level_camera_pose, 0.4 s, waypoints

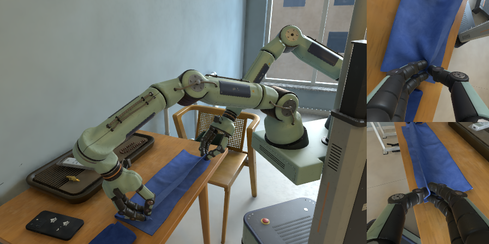R 81 596 991, -54 71 -46, -65 -1 76, 0, tips 0 -9 178, 15 8 179, -15 7 179. L -146 588 650, 35 92 16, 94 -34 -10, 0, tips 0 10 177, 15 -10 178, -15 -9 178. Camera 1384, -1 41 91, 100 4 0
R520649498446571454435499576000t500500500i500500500m500500500 L464647413535592516594466490000t500500500i500500500m500500500

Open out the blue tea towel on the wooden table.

R521650497446571454435499576000t500513494i500489495m500490495 L464650412543590509590458489000t500490496i500506497m500508497
